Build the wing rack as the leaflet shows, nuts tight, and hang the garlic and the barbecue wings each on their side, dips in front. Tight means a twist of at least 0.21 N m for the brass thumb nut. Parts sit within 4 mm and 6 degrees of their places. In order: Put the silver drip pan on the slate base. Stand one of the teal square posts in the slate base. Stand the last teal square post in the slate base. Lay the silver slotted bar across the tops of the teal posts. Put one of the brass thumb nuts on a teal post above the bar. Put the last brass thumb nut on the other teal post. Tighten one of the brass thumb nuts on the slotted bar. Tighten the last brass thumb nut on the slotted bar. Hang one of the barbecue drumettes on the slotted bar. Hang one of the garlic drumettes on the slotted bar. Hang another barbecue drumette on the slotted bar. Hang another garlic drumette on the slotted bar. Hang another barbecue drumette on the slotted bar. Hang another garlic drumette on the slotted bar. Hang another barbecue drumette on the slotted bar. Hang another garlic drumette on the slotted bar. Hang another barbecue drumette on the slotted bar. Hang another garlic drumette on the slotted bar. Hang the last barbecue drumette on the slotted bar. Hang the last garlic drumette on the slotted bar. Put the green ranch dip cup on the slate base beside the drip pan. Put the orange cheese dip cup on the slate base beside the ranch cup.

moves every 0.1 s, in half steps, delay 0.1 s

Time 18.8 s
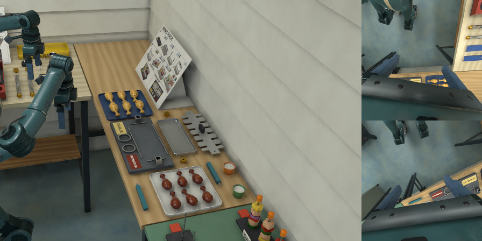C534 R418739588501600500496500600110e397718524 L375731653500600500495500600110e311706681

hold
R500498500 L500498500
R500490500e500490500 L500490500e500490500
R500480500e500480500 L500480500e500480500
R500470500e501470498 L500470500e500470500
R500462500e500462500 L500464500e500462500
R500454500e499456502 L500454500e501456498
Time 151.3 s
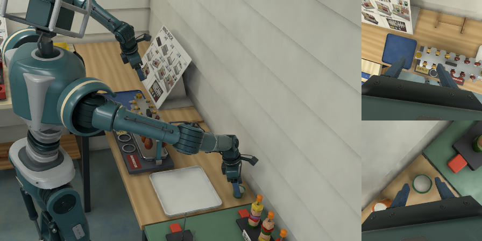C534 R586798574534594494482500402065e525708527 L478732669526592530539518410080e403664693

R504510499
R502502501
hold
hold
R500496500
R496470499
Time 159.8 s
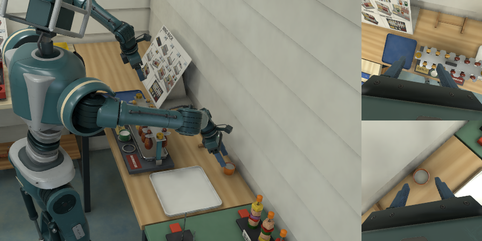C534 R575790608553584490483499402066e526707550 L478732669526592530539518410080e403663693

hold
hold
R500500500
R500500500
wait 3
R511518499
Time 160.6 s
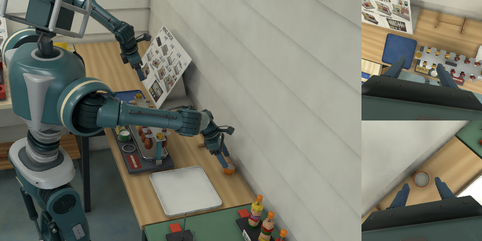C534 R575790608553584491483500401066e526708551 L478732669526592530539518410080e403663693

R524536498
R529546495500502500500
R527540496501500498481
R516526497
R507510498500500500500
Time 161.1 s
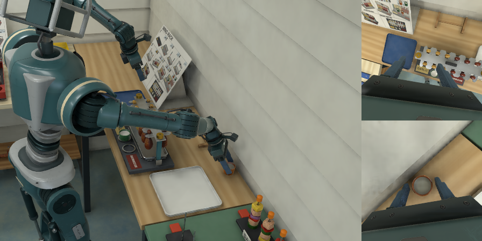C534 R581798608554584490482500402061e524714554 L478732669526592530539518410080e403663693

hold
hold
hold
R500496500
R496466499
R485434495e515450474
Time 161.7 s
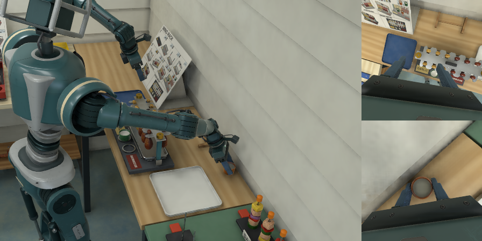C534 R581800607554584490482500402049e524715555 L478732669526592530539518410080e403663693

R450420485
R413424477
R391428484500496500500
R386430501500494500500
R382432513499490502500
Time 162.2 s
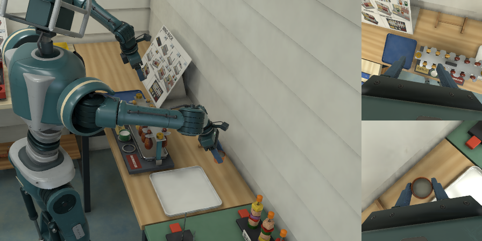C534 R566781604554584492484501401049e527701542 L478732669526592530539518410080e403663693

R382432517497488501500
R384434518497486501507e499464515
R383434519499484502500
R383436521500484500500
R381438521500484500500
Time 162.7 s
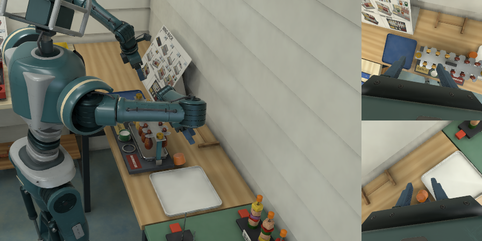C534 R535763608555584498495500400047e527692542 L478732669526592530539518410080e403662693

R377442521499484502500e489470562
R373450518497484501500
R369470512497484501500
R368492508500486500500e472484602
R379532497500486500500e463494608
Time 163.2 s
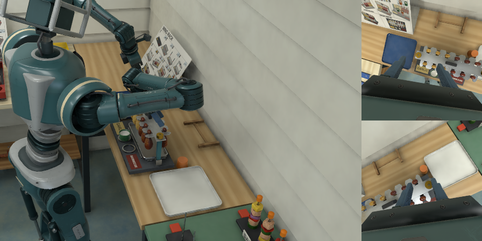C534 R502750612554584505510500400047e525686558 L478732669526592530539518410080e403663693

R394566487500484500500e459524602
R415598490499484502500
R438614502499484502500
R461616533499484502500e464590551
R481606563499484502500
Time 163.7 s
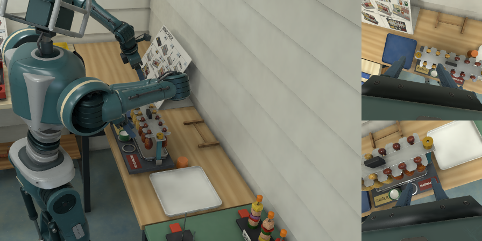C534 R477769611553584513523500403047e515696583 L478732669526592530539518410080e403663693

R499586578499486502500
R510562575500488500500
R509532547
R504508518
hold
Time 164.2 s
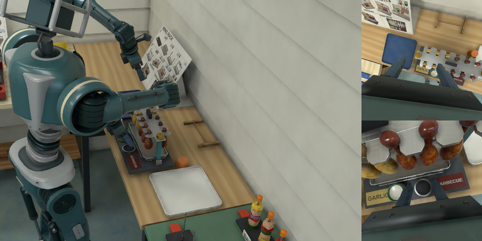C534 R476788628552584518534499406047e508708590 L478732669526592530539518410080e403663693

hold
hold
R498468489500500500513
R496432473
R503404461e531440472
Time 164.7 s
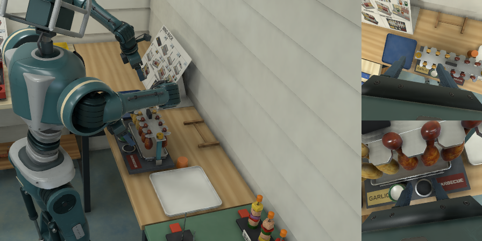C534 R476786627552584518534500406053e509707589 L478732669526592530539518410080e403663693

R516392453e536424457 Le500500500
R533388454500500500500e542416438
R550392466e542418421
R574410487e538428407
R596432509501502504500
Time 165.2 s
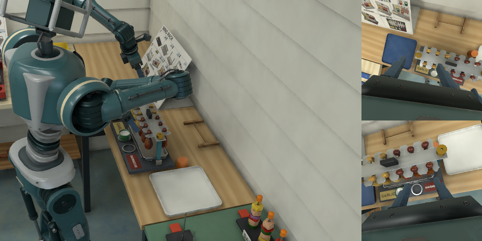C534 R482759617551584519534500406060e518688576 L478732669526592530539518410080e403663693

R609458522509510522500
R611478527520518541500
R607506520525526557500
R600532511525530568500
R588562496524532574500e499558398
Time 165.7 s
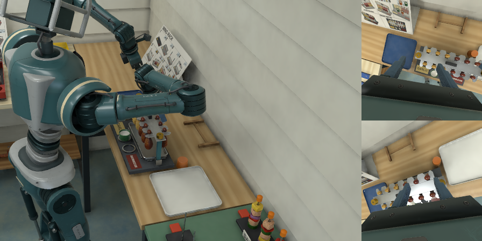C534 R509749621530592524521518404060e527686542 L478732669526592530539518410080e403663693

R573584485517532573500
R559598476510532575500
R550600471504530575500
R543598468499528571500
R537590472494524568500
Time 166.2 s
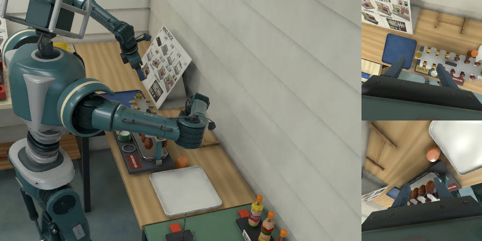C534 R528770617474590535474529408060e526703526 L478732669526592530539518410080e403664693

R532580475490520560500e490580554
R527566477489516551500
R519552481491512539500
R511528491495506520500
R505508498498502506500
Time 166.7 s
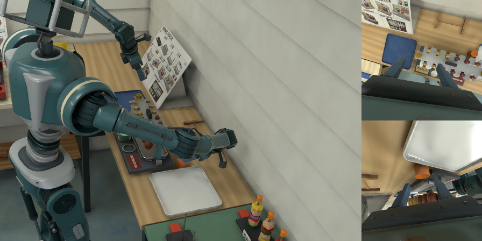C534 R536790610438569537451502413060e523721539 L478732669526592530539518410080e403663693

hold
hold
hold
hold
hold
R488512504
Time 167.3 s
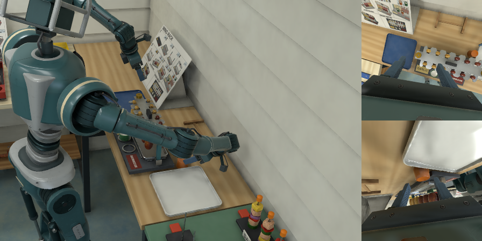C534 R536791610436568537450500413060e523723541 L478732669526592530539518410080e403663693

R475524511
R470528513
R474526514
R474526514
R477524513500500500483
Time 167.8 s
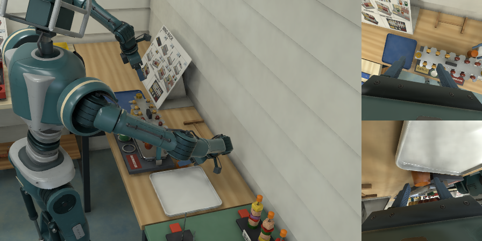C534 R530797613436568536450500413060e522725541 L478732669526592530539518410080e403663693

R487516508
R495508502
hold
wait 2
R500496500
R499474497
